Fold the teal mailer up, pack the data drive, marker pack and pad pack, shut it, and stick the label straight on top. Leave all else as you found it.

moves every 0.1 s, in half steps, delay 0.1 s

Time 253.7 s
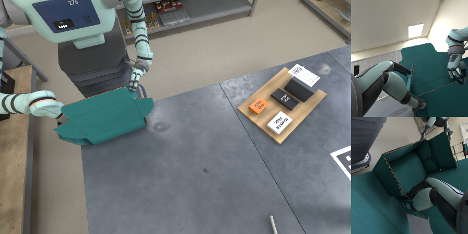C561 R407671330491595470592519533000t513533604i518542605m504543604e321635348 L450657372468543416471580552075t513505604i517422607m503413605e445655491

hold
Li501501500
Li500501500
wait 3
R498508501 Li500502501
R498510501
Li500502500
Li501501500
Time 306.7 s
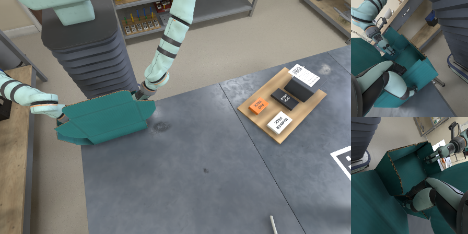C561 R408672330492595470592519534000t513533604i518542605m505542604e327614365 L458671358501600501591499541018t513473602i518444606m503440604e507574406

L494502500t500498500i499508498e499510502
L496504501t501494499i500508498m500502500
L498508501
L498510501t501493499i500507499
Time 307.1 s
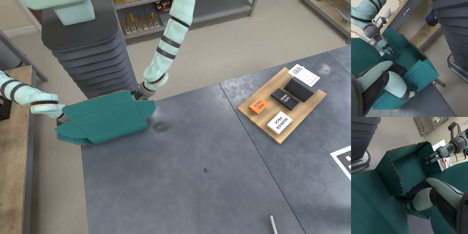C561 R408672330492595470592519534000t513532604i518542605m505542604e327613365 L457672358501600501591498541019t513475603i517448605m503440604e506575406

L499512502t501493499
L499512502
L500512500
L500512500
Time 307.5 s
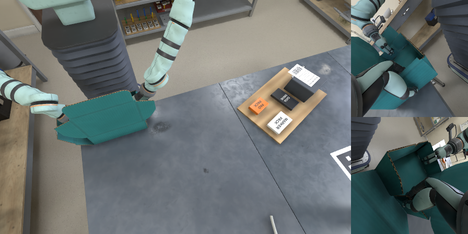C561 R408672330492595470592519534000t513532604i518542605m505542604e327613365 L457674358501600501591499541017t513474603i518448606m503442604e506577406

L500512500
hold
hold
hold
